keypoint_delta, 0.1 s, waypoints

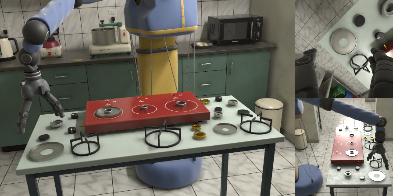R -452 484 1108, 0 100 0, 58 0 81, 152, tips 0 -92 177, 15 91 178, -15 90 178. Base. Camera 632, -2 34 94, 100 5 0

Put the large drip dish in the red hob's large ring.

R500519500502500498500500499t500500500i500500500m500499500 B500501500
